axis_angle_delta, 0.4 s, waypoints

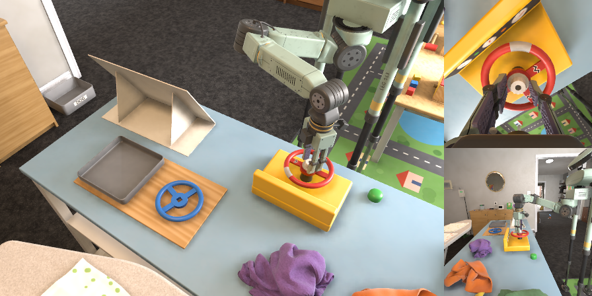R 632 151 127, 0 0 -100, -47 -89 0, 40. Base. Camera 1264 410 890, -48 -48 -74, -69 73 -2

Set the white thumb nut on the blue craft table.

position: 0.0 0.0 0.1; rotation: 0.01 0.00 -1.00 54.7
